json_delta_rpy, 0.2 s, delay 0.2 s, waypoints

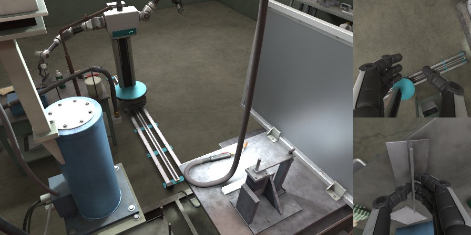R 150 -903 44, 22 -10 -97, 40 91 0, 0, tips 0 -8 144, 23 8 147, 0 8 146, -23 8 146. L 393 541 603, 13 31 -94, 90 -44 -2, 39, tips 0 29 145, 23 -28 147, 0 -27 146, -23 -28 147. Base. Camera 2892 -597 1528, -70 31 -65, 40 92 0

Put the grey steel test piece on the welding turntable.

{"right": {"position": {"x": -29.2, "y": 33.8, "z": 70.1}, "rotation": {"roll": -0.1, "pitch": -0.1, "yaw": 0.0}, "thumb": {"thumb_x": 0.0, "thumb_y": 27.8, "thumb_z": -18.6}, "index": {"index_x": 0.0, "index_y": -16.4, "index_z": -8.5}, "middle": {"middle_x": 0.0, "middle_y": -16.1, "middle_z": -8.3}, "ring": {"ring_x": 0.0, "ring_y": -16.8, "ring_z": -8.2}}, "left": {"position": {"x": -0.9, "y": 1.8, "z": -0.5}, "rotation": {"roll": -0.1, "pitch": 0.0, "yaw": 0.0}, "thumb": {"thumb_x": 0.0, "thumb_y": 0.1, "thumb_z": 0.0}, "index": {"index_x": 0.0, "index_y": -0.4, "index_z": -0.1}, "middle": {"middle_x": 0.0, "middle_y": 0.0, "middle_z": -0.1}, "ring": {"ring_x": 0.0, "ring_y": -0.1, "ring_z": 0.0}}, "base": {"forward": -0.3, "left": -0.2, "turn_left": 0.0}}
